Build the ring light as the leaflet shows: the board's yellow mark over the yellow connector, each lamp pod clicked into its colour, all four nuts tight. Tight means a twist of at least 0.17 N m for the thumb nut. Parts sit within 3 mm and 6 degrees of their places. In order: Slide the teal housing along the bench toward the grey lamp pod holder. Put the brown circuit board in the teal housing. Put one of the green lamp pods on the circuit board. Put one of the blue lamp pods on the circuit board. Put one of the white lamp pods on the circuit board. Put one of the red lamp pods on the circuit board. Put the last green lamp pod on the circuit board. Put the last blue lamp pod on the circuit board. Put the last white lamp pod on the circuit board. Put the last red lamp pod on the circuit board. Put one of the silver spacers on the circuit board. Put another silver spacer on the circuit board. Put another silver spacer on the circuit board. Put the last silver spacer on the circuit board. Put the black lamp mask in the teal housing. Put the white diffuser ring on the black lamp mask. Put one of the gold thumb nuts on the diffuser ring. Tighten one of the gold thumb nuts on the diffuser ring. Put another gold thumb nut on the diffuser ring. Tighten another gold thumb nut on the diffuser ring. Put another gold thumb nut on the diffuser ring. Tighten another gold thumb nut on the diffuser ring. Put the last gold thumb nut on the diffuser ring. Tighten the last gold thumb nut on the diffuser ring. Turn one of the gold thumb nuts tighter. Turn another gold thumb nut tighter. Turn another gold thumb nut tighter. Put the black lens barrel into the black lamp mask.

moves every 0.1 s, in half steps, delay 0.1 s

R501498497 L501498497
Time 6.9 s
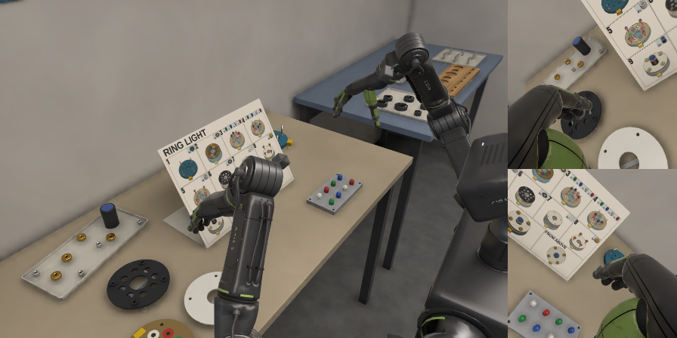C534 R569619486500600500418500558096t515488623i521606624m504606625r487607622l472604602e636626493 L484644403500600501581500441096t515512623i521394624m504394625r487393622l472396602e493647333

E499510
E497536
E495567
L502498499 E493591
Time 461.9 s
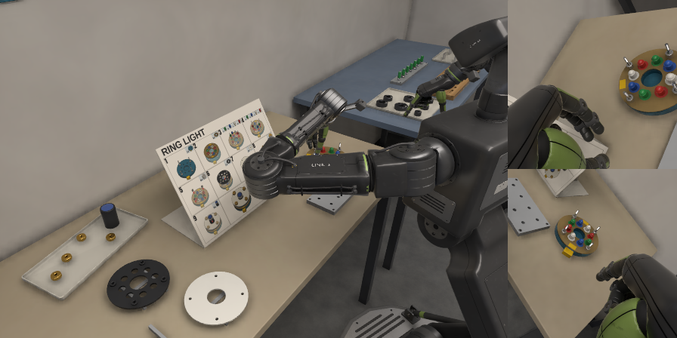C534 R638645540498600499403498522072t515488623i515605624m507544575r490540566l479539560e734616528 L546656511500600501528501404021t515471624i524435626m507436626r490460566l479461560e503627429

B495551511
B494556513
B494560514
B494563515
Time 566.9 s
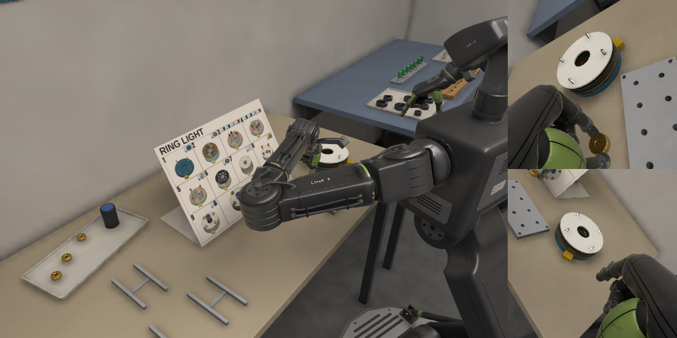C534 R637644541499600499402499522072t515488623i515605624m507544575r490540567l479539559e735616530 L546672500501600500470500405010t516471624i515436626m506456568r490458560l479460555e504630409

hold
hold
hold
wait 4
L501496506
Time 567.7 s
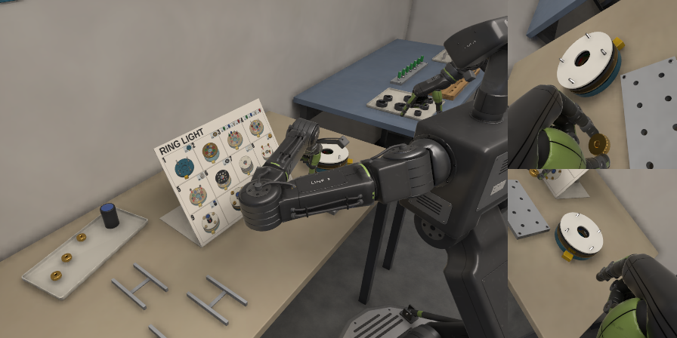C534 R637644541499600499402499522072t515488623i515605624m507544575r490540567l479539559e735616530 L546672500501600500470500405010t515471624i515436626m507456568r490458560l479460555e504630409

L504492517
L507484530
L509480546
L513476565
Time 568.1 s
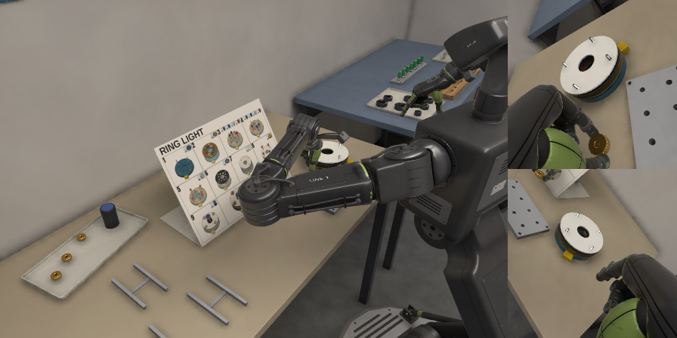C534 R637644541499600499402499522072t515488623i515605624m507544575r490540567l479539559e735616530 L547670505501600500470500405010t515471624i515436626m507456568r490458560l479460555e504631414

L516474579
L515480584500496500500
L515488584500494500500
L515494584502492501500
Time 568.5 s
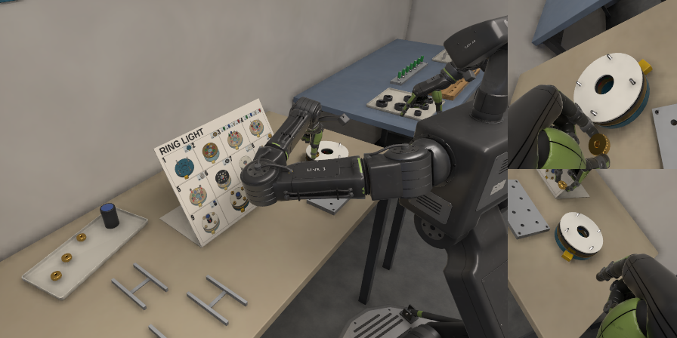C534 R637644541499600499402499522072t515488623i515605624m507544575r490540567l479539559e735616530 L550666522501600499471500404010t515471624i515436626m506456568r490458560l479460555e505633432

L516496582502492501500
L515500581502492501500t501493499i501506499
L514502582502492501500t501492498i501507498l500500499
L515502584502492501500t501491498i501508498m500500499r500500499l500499499e534492572
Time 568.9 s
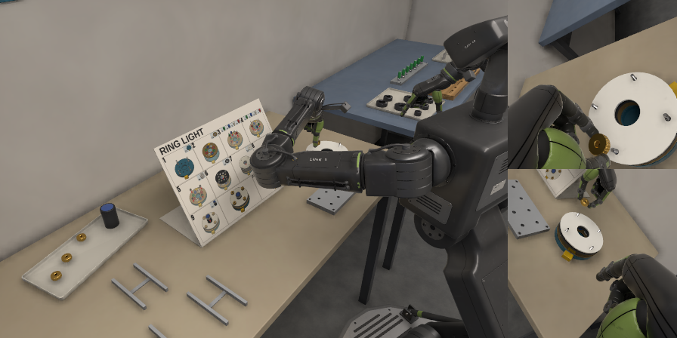C534 R637644541499600499402499522072t515488623i515605624m507544575r490540567l479539559e735616530 L554666541501600499477499403010t515471625i515436626m506456568r490458560l479460555e510633451

L516504579502490501500i501509498m500500498r500499498
L512506567502492501500l500499499
L505508551502494501500m500500498r500499498l500500499
L502516530l500500499
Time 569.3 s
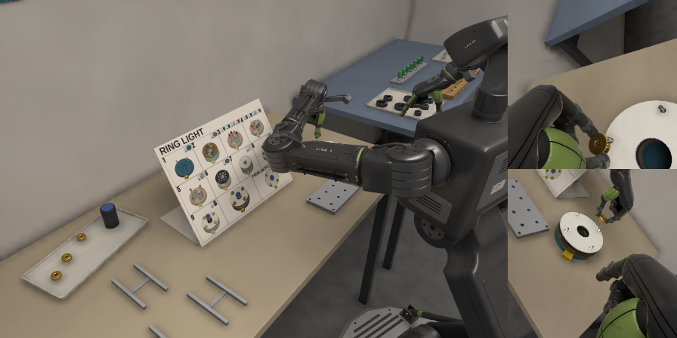C534 R637644541499600499402499522072t515488623i515605624m507544575r490540567l479539559e735616530 L557667558501600499483499402010t515470625i515436626m507456566r490458559l479459553e518632466

L500524512503498499500
L499522502t500493498i501508498
L499516497t500495499i501506499m500500501r500501501
L499508497m500500502l500500501
